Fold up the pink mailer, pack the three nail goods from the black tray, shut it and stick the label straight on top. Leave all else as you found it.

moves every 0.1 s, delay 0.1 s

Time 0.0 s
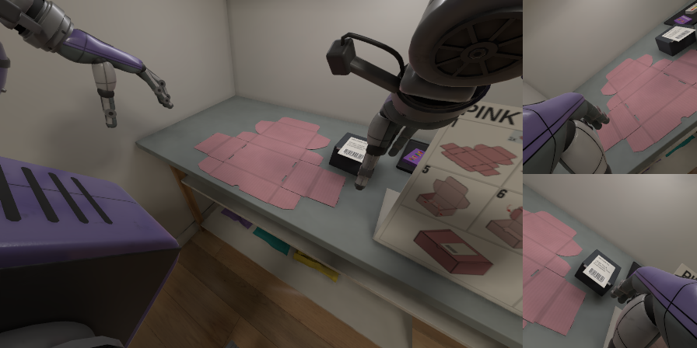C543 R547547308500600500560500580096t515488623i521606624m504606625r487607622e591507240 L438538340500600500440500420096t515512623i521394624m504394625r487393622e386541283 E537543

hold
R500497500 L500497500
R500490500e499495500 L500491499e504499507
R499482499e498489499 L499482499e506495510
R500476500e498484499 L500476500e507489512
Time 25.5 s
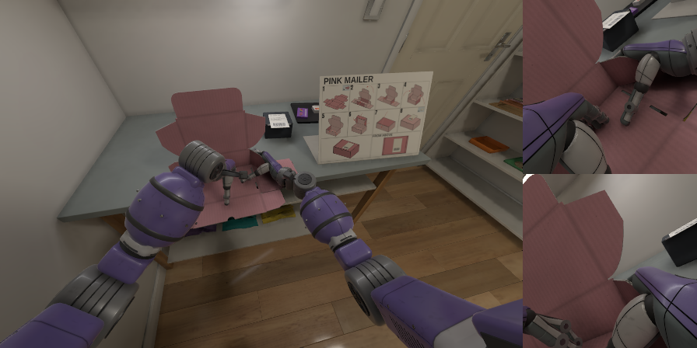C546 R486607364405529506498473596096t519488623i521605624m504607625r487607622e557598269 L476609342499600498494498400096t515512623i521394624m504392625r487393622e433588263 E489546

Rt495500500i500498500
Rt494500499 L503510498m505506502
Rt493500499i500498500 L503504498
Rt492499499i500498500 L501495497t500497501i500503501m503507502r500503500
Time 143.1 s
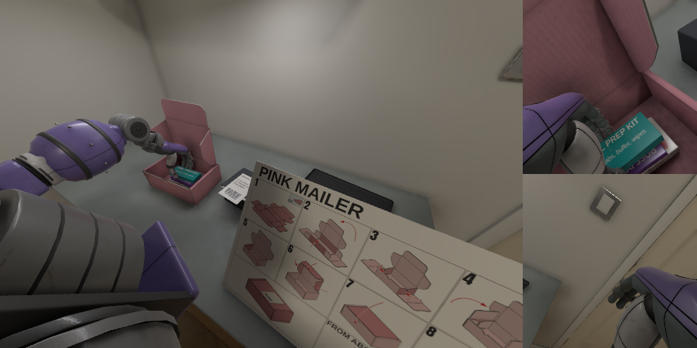C541 R611533261512599512569483570080t515499624i521594625m504595625r488595622e603534178 L430602374496600492451491413040t515481624i521426625m504427625r487428622e392551288 E549540

L500500500t500501500i500498500m500498500r500498500
Lt500501500i500497500m500497500r500497500
Lt500501500i500497500m500497500r500496500
Lt500507500i500494500m500493500r500491500
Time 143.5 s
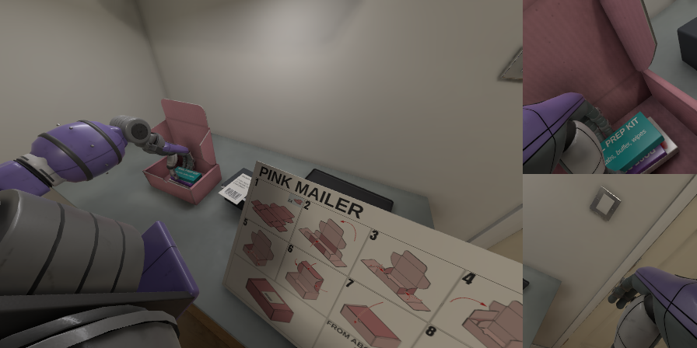C541 R611533261512599512569483570080t515499624i521594625m504595625r488595622e603534178 L430602374496600493451491413045t515484624i521423625m504424625r487426622e392551288 E549540

Lt500505500i500496500m500495500
hold
hold
hold
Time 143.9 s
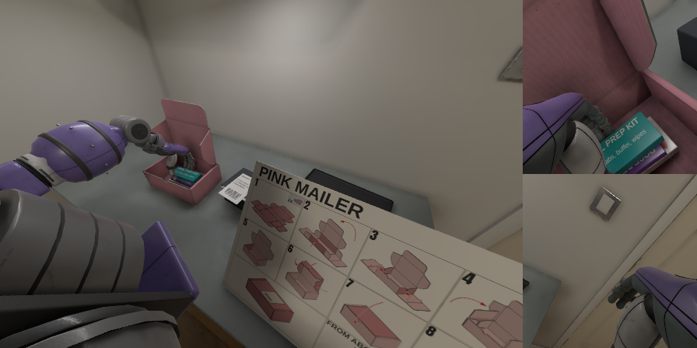C541 R611533261512599512569483570080t515499624i521594625m504595625r488595622e603534178 L430602374496600493451491413055t515488624i521418625m504419625r487418622e392551288 E549540

hold
L499478496500499500500
L498456491499499500500t500502500i500498500m500498500r500498500e496493494
L499447485498500501500t500504500i500495500m500495500r500496500e496491495
L502448481496500502500e497490498
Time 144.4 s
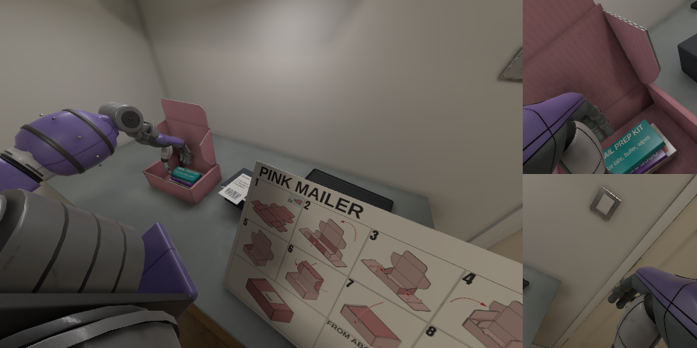C540 R611533261512599512569483570080t515499624i521594625m504595625r488595622e603534178 L429585370495599491452490413060t515491624i521415626m504416625r487415622e391548287 E549540

L505452480496500502500e499489503
L510453480496500502500e500488506
L518456480497501501500e501489508
L526461481e502491510
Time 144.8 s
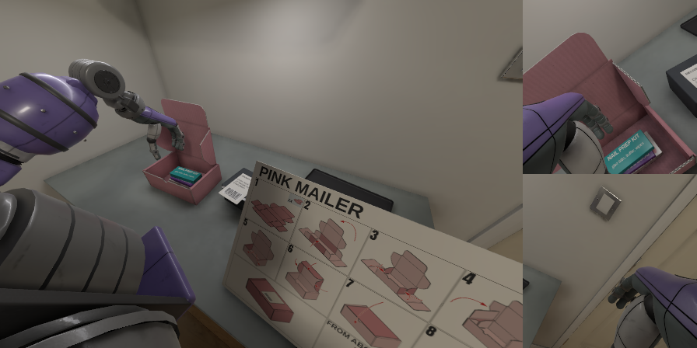C540 R611533261512599512569483570080t515499624i521594625m504595625r488595622e603534178 L435566361493599487452485413064t515492624i521414625m504414625r487414622e391544288 E549540

L534466483500502500500e504492514
L540469484501502499500e507492519
L543469484502502498500e509492522
L543470484502502498500
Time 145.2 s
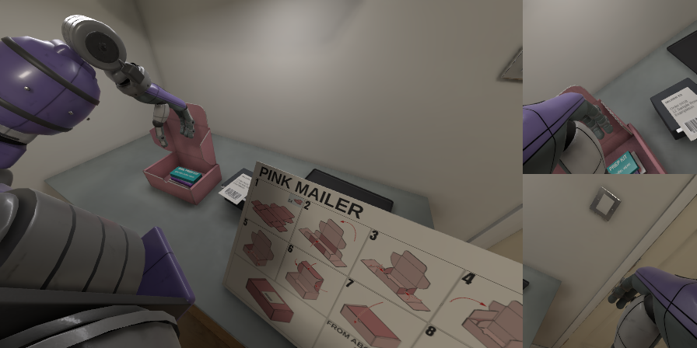C541 R611533261512599512569483570080t515499624i521594625m504595625r488595622e603534178 L451552354494599490450488414064t515492624i521414625m504414625r487414622e393540295 E549540

L545472485502503498500
L545476486502503498500
L546479487503503498500
L547482488503503498500
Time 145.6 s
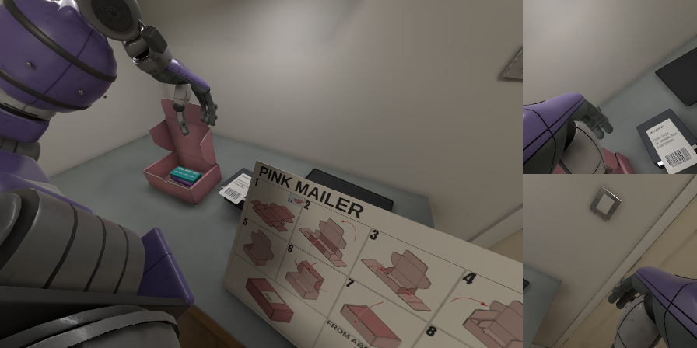C541 R611533261512599512569483570080t515499624i521594625m504595625r488595622e603534178 L468543348496600494447492416064t515492624i521414625m504414625r487414622e400535307 E549540

L550486488502503498500
L551490489502504498500
L551493490502504498500
L552494490502504497500
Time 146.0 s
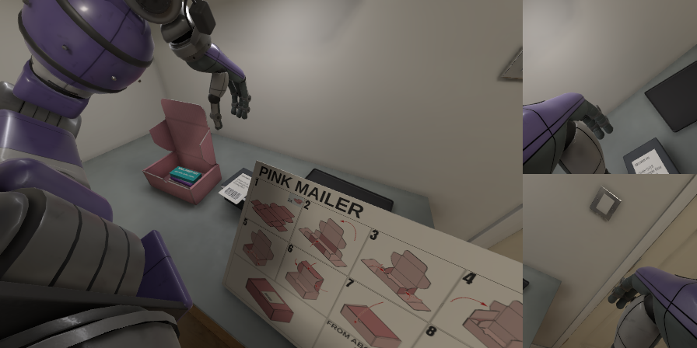C541 R611533261512599512569483570080t515499624i521594625m504595625r488595622e603534178 L490538344498600497442497419064t515492624i521414625m504414625r487414622e412528320 E549540

L554496490503504497500
L553497491503504498500e539485523
L554497490503505498500e543485522
L554496491503504497500e544487519
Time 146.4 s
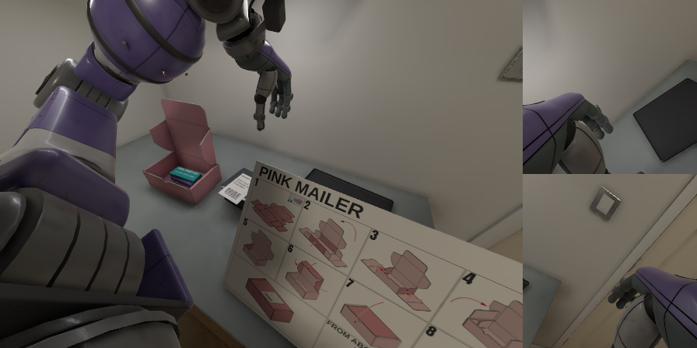C541 R611533261512599512569483570080t515499624i521594625m504595625r488595622e603534178 L513537339501600501437502422064t515492624i521414625m504414625r487414622e430523331 E549540

L553497491502504497500e544490516
L553497491502504498500e546489513
L552497490503504498500e547489509
L553497490503504497500
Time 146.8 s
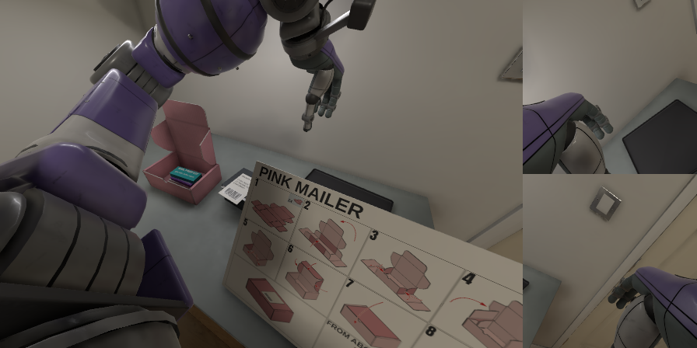C541 R611534261512599512569483570080t515499624i521594625m504595625r488595622e603534178 L536535335504600504433506426064t515492624i521414625m504414625r487414622e451518337 E549540

L554496491503505497500
L550497492502504498500
L531498494502502498500
hold
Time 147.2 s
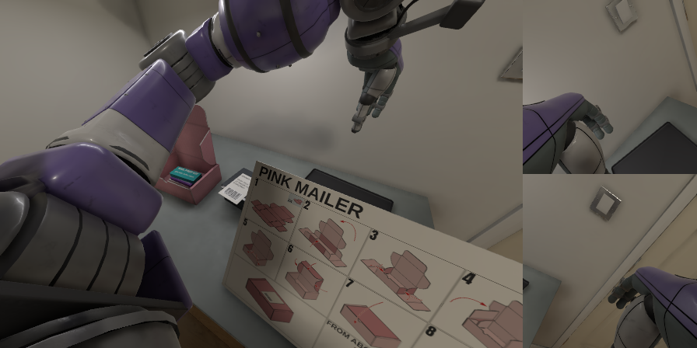C541 R611534261512599512569483570080t515499624i521594625m504595625r488595622e603534178 L555534332507600507429510430064t515492624i521414625m504414625r487414622e468515337 E549540

hold
hold
hold
hold
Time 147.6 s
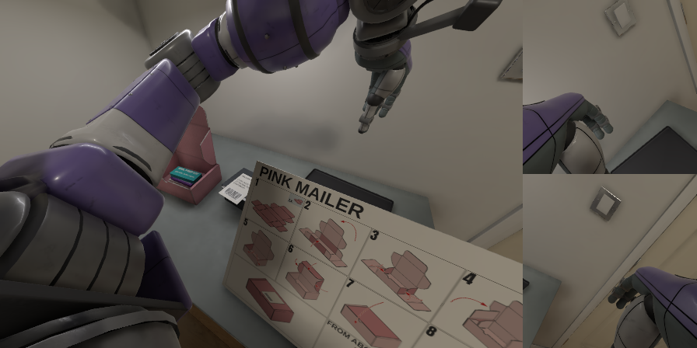C541 R611533261512599512569483570080t515499624i521594625m504595625r488595622e603534178 L555534332508599508429511430064t515492624i521414625m504414625r487414622e468515337 E549540

B500501500
B498503502
L500500501 B496506503
B494509505
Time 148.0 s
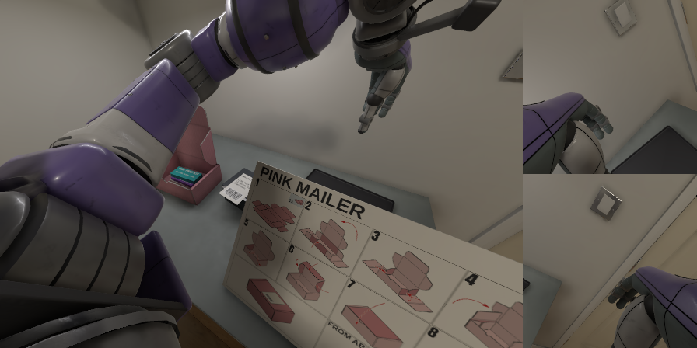C541 R611534261512599512569483570080t515499624i521594625m504595625r488595622e603534178 L555534332507599508429511430064t515492624i521414625m504414625r487414622e468515337 E549540

B493513507
B491516508
B489519510
B488522511
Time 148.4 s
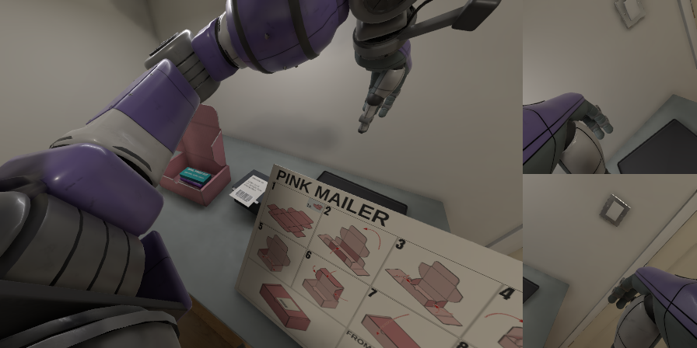C541 R611534261512599512569483570080t515499624i521594625m504595625r488595622e604534177 L555534332507599508429511430064t515492624i521414625m504414625r487414622e470515337 E549540

B486524513
B484526514
B483529515
B482531516
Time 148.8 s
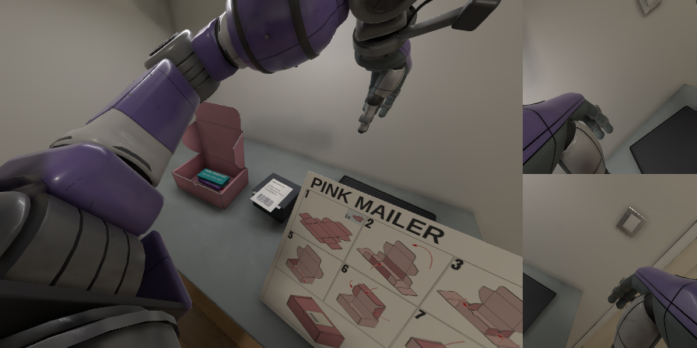C540 R611533261512599512569483570080t515499624i521594625m504595625r488595622e603534178 L555534332508599508429511430064t515492624i521414625m504414625r487414622e468515337 E549540

B481533517
B479535519
B479537520
B478537520
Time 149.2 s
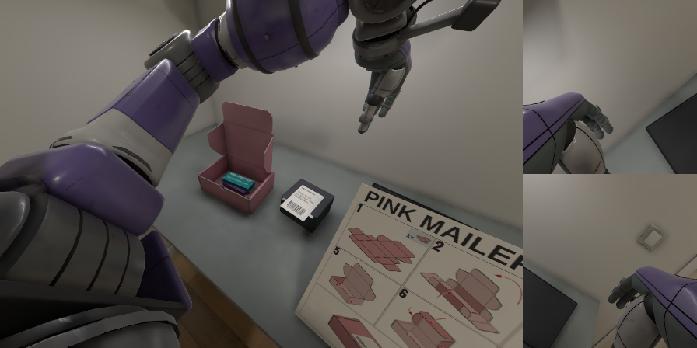C540 R611533261512599512569483570080t515499624i521594625m504595625r488595622e606534176 L555534332508599508429511430064t515492624i521414625m504414625r487414622e471515336 E549540

B477539520
B477539520
B477539521
B476540521
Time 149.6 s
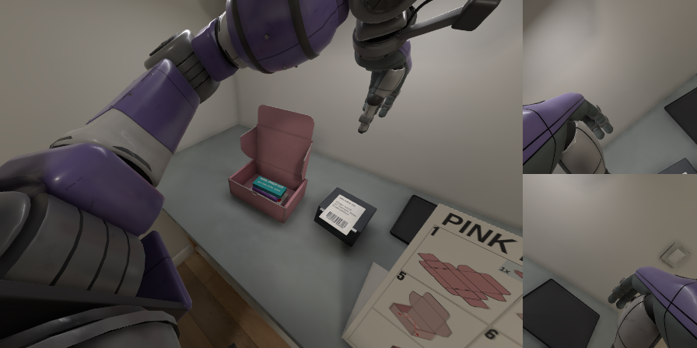C541 R611533261512599512569483570080t515499624i521594625m504595625r488595622e603534178 L555534332508599508429511430064t515492624i521414625m504414625r487414622e468515337 E549540

B477539521
B477539520
B477539520
B478538520
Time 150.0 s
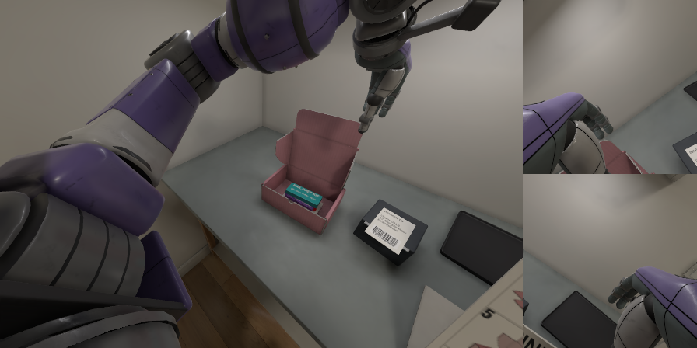C541 R611534261512599512569483570080t515499624i521594625m504595625r488595622e603534178 L555534332508599508429511430064t515492624i521414625m504414625r487414622e468515337 E549540

B479536520
B479536519
B480534518
B481531517
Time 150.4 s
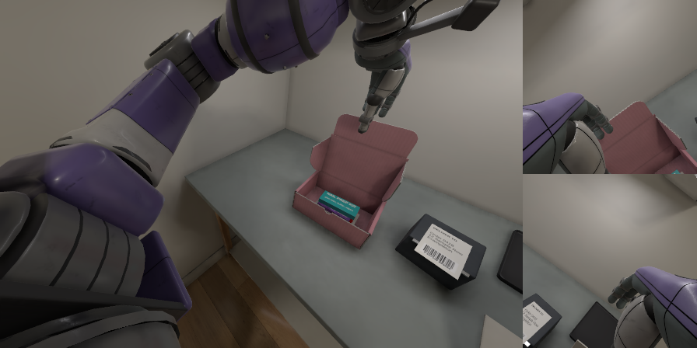C541 R611533261512599512569483570080t515499624i521594625m504595625r488595622e604534178 L555534332508599507429511430064t515492624i521414625m504414625r487414622e468515337 E549540

B483530516
B484527514
B485525513
B487522512
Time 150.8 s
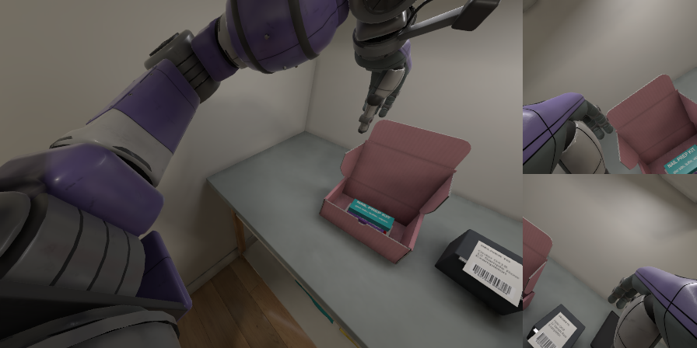C541 R611533261512599512569483570080t515499624i521594625m504595625r488595622e604534178 L555534332508599507429511430064t515492624i521414625m504414625r487414622e468515337 E549540

B489520510
B491517508
B492514507
B494510506
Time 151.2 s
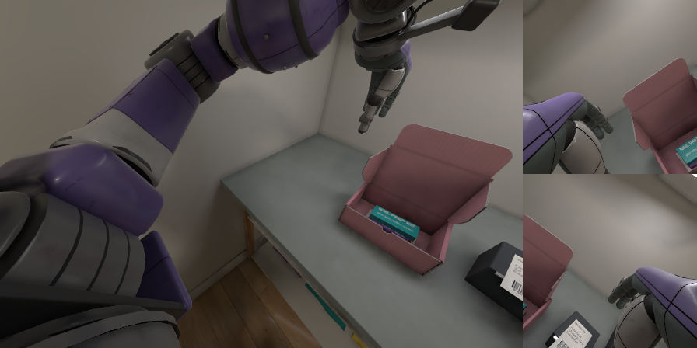C541 R611533261512599512569483570080t515499624i521594625m504595625r488595622e604534178 L555534332508599507429511430064t515492624i521414625m504414625r487414622e468515337 E549540

B496507504
B498504502
hold
hold
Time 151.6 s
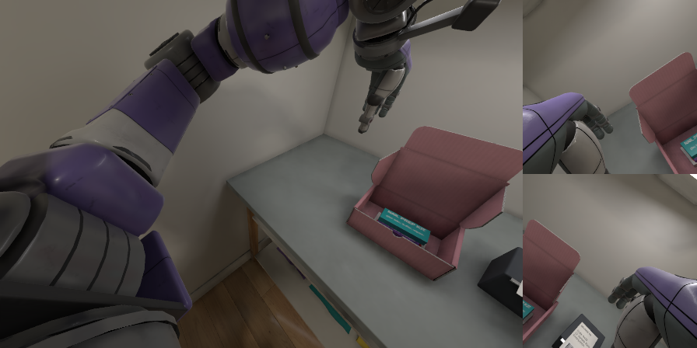C541 R611533261512599512569483570080t515499624i521594625m504595625r488595622e604534178 L555534332508599508429511430064t515492624i521414625m504414625r487414622e468515337 E549540

hold
E494500
E474500
E442501
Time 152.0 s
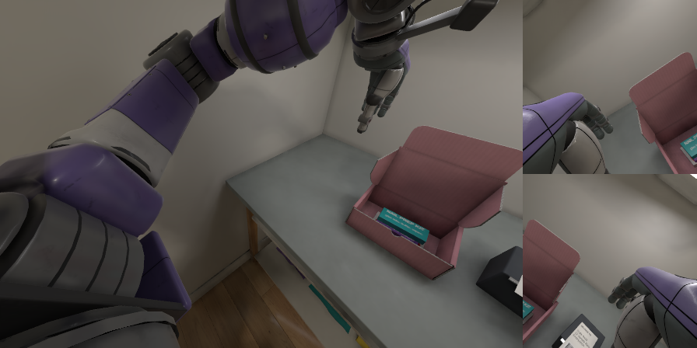C541 R610533264512599513567483572080t515499624i521594625m504595625r488595622e605534181 L552534333507599508431511428064t515492624i521414625m504414625r487414622e465515336 E547540

E408502
E381503
E365503
E362503
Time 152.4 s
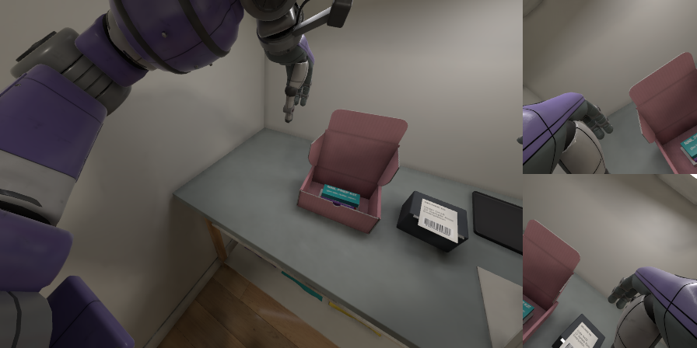C541 R584533308505599516529483594080t515499624i521594625m504595625r488595622e615534231 L502534346503599510469511406064t515492624i521414625m504414625r487414622e422515311 E522541

E372502
E397502
E432501
hold
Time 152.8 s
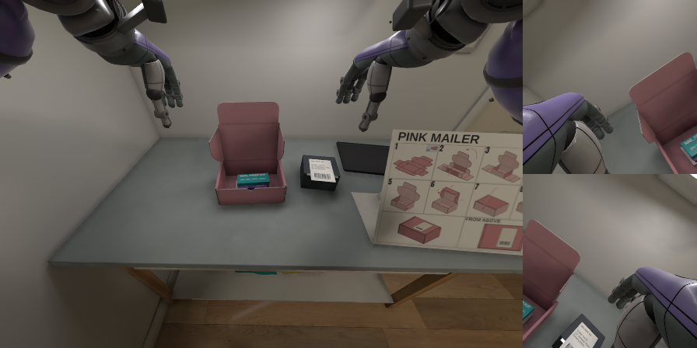C542 R536533339497599517481483597080t515499624i521594625m504595625r488595622e600534286 L446533333498599511518511402064t515492624i521414625m504414625r487414622e392515263 E493541

hold
hold
hold
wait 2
R482505512506501501500 L500522505500500494500t500498500i500501500m500501500r500501500
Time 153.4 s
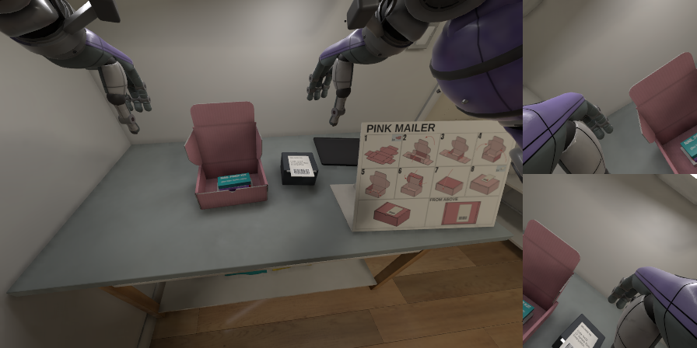C542 R533533340496599517478483596080t515499624i521594625m504595625r488595622e598534289 L443533331498599510521511403064t515492624i521414625m504414625r487414622e391515260 E491541

R465510524511501502500 L501544510499500488500t500495500i500505500m500505500r500505500
R456514529513501503500 L499555512498500485500t500495500
R457513529514501503500 L500555512499499484500i500505500m500505500e490528489
R457513529515501503500 L501554511499499484500t501493500i500503500m500501500
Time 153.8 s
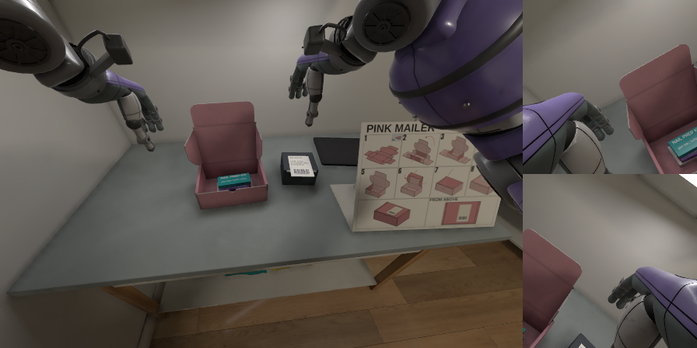C542 R519537350494595531480468593080t515499624i521594625m504595625r488595622e588539296 L444551335515599508522505403055t515488624i521418625m504418625r487418622e387527257 E491541

R458512528515502503500 L501552511499500485500t500499500i500501500m500501500
R457513529514502503500 L501553512500500486500t500495500i500503500m500502500
R456514530515501503500e467514510 L503554514500499487500t500502500i501500500m500501500
R456514530515501503500e467514508 L507551517500499491500t500502500i500499500
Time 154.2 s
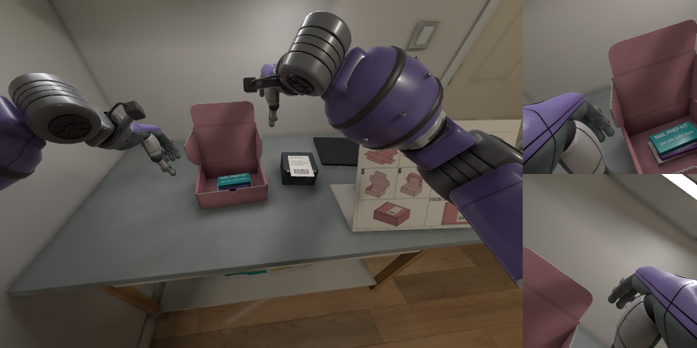C542 R501542364491586550484449585080t515499624i521594625m504595625r488595622e574545301 L445574340535593507523499403049t515484624i521421626m504420625r487419622e386539254 E491541

R458514528514501504500e464514507 L511545518500500495500i500499500
R462515527512501503500 L510536515
R467517525509501502500 L507526509
R477519520502501501500 L504517504
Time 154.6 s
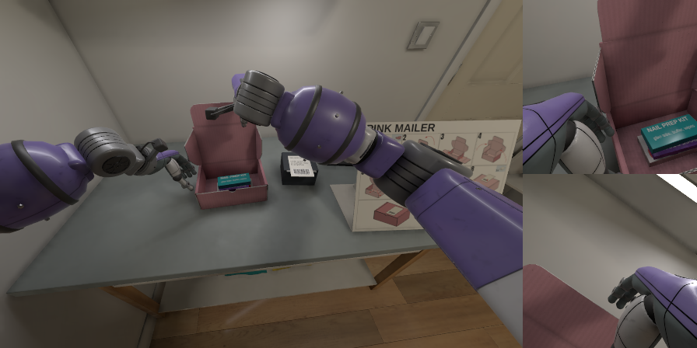C542 R484548377489576565487435574080t515499624i521594625m504595625r488595622e559550304 L449591346541591506523496403051t515486624i521420626m504420625r487419622e390546259 E491541

R488520516496500500500 L502513502
R495523515492500499500 L502514500i500498500
R497523513491500499500 Li500497500
R498515509494500499500
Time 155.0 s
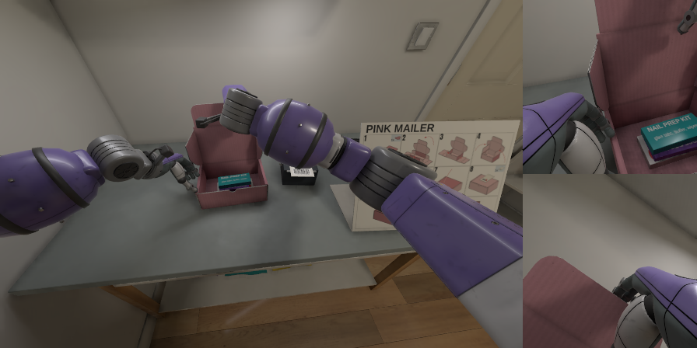C542 R479557383491580559487440579080t515499624i521594625m504595625r488595622e553552305 L449593348542591507523497403052t516488624i521422625m504420625r487419622e390547259 E491541

Lt499498500i500496500
hold
Lt498497501
Li499495501
hold
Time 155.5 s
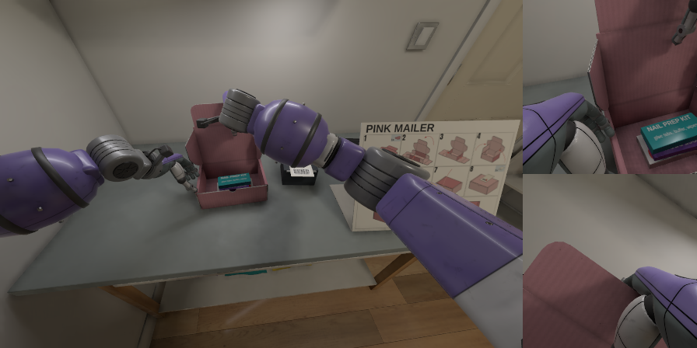C542 R479559384491582557487443581080t515499624i521594625m504595625r488595622e553552305 L449593348542590507523497403052t516488624i521421625m504420625r487419622e390547259 E491541

R501501502
hold
Lt498497500i500495501
R500501502
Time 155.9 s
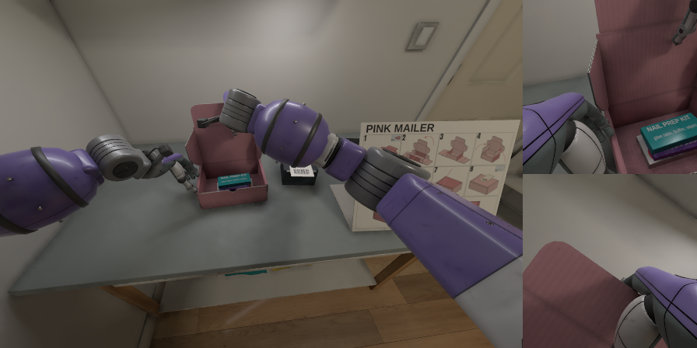C542 R479559385491582557487443581080t515499624i521594625m504595625r488595622e553552305 L449592348542590507523497403052t515487625i521421625m504420625r487419622e390547260 E491541

hold
hold
R500508507504500501500e501504499 Li500494500
R499514511508500501500e501509497
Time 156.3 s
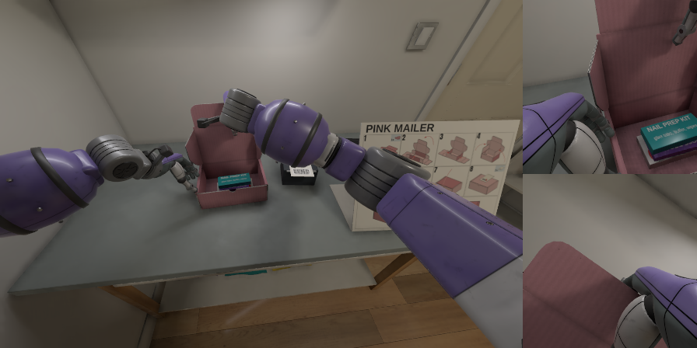C542 R479559385491581557487442580080t515499624i521594625m504595625r488595622e553552305 L449592348542590508523497403052t515487625i521421626m504420625r487419622e390547259 E491541

R499514511512500502500e502514496
R498510508515500503500
R499517507514500502500t501502501 Li501494500
R499525508511500502500 Lt497498500
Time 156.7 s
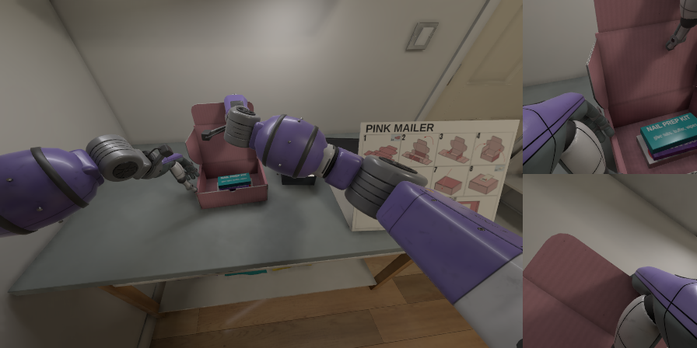C541 R478561389488568573490426567082t514498624i521595625m504595625r488595622e553558303 L449592348542591507523497403051t515486625i521419626m504420625r487419622e390547260 E491541

R499532508i499498501
R499533508500500499500
R499528508498500499500
R499525507498500499500e495504498
